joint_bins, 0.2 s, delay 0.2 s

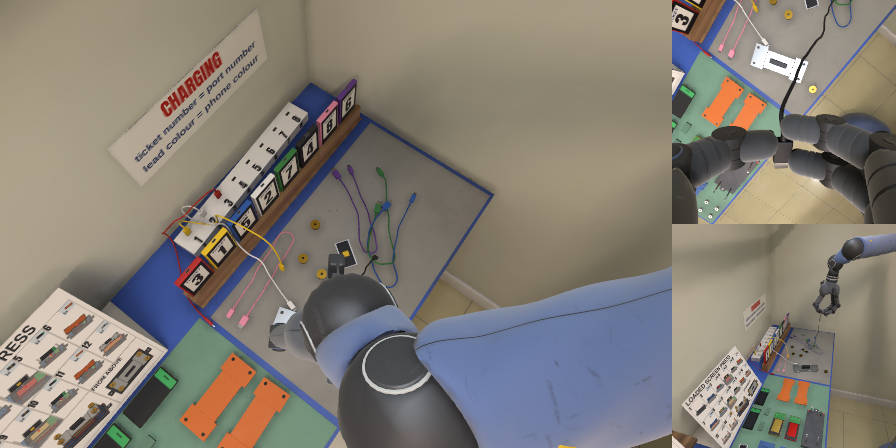R joints 20 141 -14 114 -76 44 -61, 420 -671 1265, 6 -5 -100, -97 23 -7, 5, tips 0 -16 159, 15 7 161, -15 15 160. Torso joints 596. Base. Camera 427 -610 1880, -8 -35 -94, -98 19 1

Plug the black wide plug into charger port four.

128 128 128 128 128 127 128 0 128 128 128 128 128 128 128 128 128 128 128 128 128
